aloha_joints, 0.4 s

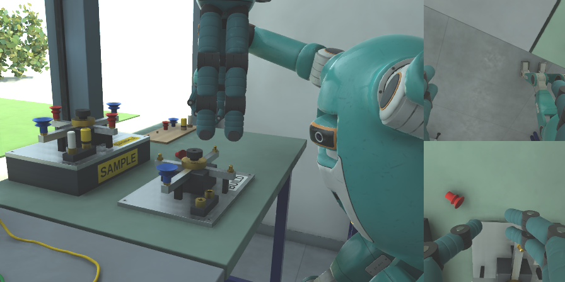R joints 120 72 -75 120 106 -89 -90, 429 -154 947, 1 2 -100, -97 26 0, 25, tips 0 -22 145, 12 19 147, -12 20 147. L joints 45 129 -9 94 128 -97 101, 392 465 1088, 0 0 -100, 0 -100 0, 126, tips 0 75 145, 12 -74 147, -12 -74 147. Torso joints 385. Base. Camera 390 827 1150, 3 -96 -26, -100 -4 3
[0.785, 2.259, -0.152, 1.649, 2.228, -1.700, 1.760, 1.00, 0.000, 0.075, 0.145, 0.012, -0.074, 0.147, -0.012, -0.074, 0.147, 2.094, 1.262, -1.302, 2.096, 1.857, -1.554, -1.573, 0.20, 0.000, -0.022, 0.145, 0.012, 0.019, 0.147, -0.012, 0.020, 0.147, 0.385, 0.000, 0.000, 0.000]

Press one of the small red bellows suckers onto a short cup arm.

[0.785, 2.260, -0.150, 1.648, 2.228, -1.701, 1.759, 1.00, 0.000, 0.075, 0.145, 0.012, -0.074, 0.147, -0.012, -0.074, 0.147, 2.106, 1.264, -1.357, 2.070, 1.814, -1.503, -1.185, 0.31, 0.000, -0.029, 0.145, 0.012, 0.027, 0.146, -0.012, 0.028, 0.147, 0.385, 0.000, 0.000, 0.000]
